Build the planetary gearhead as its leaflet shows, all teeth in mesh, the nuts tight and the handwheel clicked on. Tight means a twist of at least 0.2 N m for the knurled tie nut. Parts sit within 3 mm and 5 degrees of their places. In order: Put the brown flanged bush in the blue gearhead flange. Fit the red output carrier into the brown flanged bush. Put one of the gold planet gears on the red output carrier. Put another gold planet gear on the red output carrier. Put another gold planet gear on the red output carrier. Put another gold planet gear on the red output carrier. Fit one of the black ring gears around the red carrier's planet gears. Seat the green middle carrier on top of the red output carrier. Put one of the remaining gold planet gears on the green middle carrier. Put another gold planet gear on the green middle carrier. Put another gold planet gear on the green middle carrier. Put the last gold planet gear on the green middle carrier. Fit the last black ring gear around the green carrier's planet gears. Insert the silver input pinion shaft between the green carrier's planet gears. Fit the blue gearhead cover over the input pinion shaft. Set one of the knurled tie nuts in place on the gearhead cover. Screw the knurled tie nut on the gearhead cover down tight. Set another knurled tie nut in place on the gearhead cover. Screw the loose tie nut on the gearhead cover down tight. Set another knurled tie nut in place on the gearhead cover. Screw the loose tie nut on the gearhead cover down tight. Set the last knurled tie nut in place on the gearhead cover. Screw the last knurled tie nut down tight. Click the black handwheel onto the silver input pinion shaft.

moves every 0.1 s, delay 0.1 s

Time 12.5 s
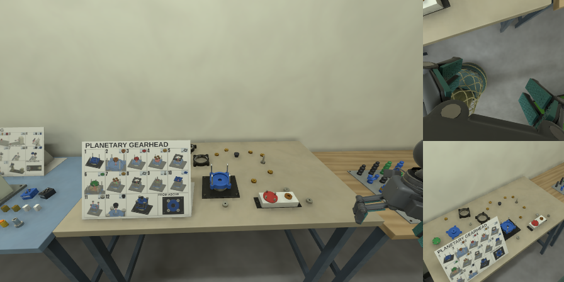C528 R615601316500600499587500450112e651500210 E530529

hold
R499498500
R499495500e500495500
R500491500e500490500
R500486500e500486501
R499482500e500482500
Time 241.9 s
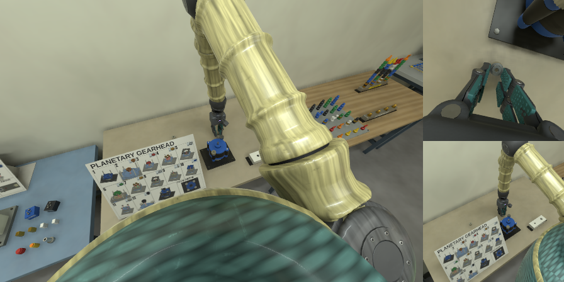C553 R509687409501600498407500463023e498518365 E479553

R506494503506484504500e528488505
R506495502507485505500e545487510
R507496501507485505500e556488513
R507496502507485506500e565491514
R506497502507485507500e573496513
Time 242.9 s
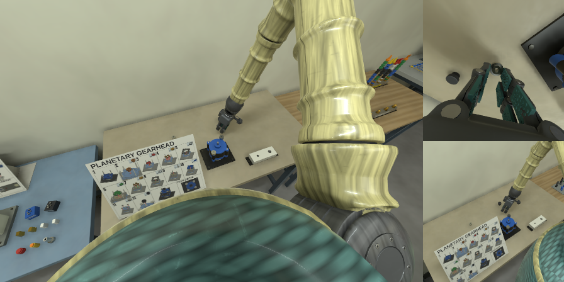C553 R515682411477596517443500418023e557513374 E479553

R507498501505487511500
R508498501505487512500
R508499501505487512500e564529489
R508499502504487512500e555528488
R507498502504486514500e549528488
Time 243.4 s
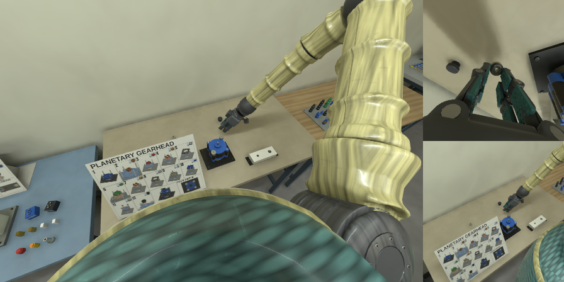C553 R519681412455588517464500407023e595526370 E479553

R509498502504487514500e540525489
R510499502503488514500e531523491
R509499503502489514500e522521494
R509499503502490514500e514518497
R509499503501491515500e511520499
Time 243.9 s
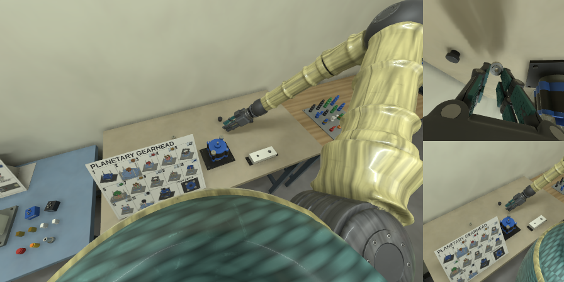C553 R524681414431572509487499401023e614539365 E479553

R510500504501491516500e513526499
R512502505501493517500
R513504505500496518500
R512507505500498518500
R510510504500500517500
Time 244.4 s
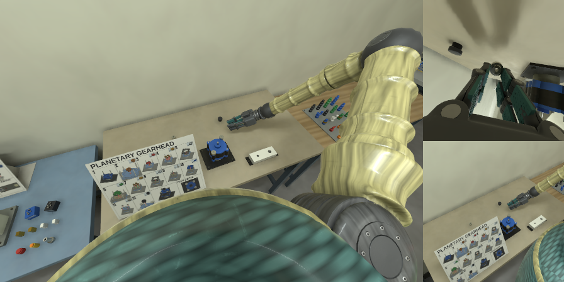C553 R530682416412548499501499400023e622554364 E479553

R507513502500501514500
R504514500500501510500
R501509499500500505500
R499503499500500502500
hold
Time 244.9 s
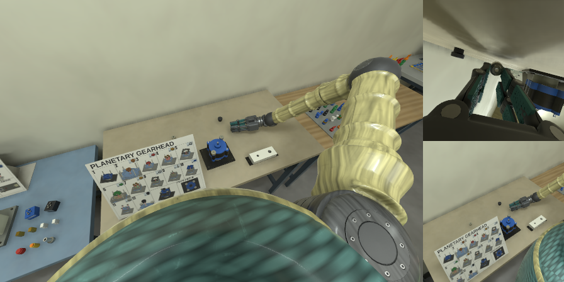C553 R534688417404527499501500400023e624570364 E479553

hold
hold
R500501500
R500502500
R499503499
